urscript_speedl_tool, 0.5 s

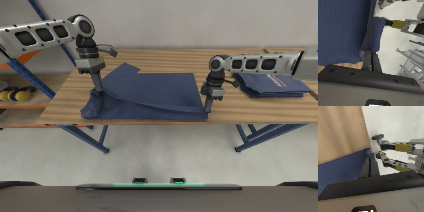R 234 439 300, 0 92 -38, 0 -38 -92, 4. L -252 331 331, 0 92 -39, 0 -39 -92, 4. Base. Head 0 54. Camera 1313, 0 81 58, 100 0 0

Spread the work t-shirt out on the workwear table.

speedl(in_tool([0.001, -0.010, -0.001, -0.04, 0.00, 0.00]), a=5) # right
rq_move(254) # right
speedl(in_tool([-0.001, -0.030, 0.001, -0.03, -0.01, 0.00]), a=5) # left
rq_move(239) # left
set_base([0.000, 0.000, 0.000])
set_head([0.00, 0.00])
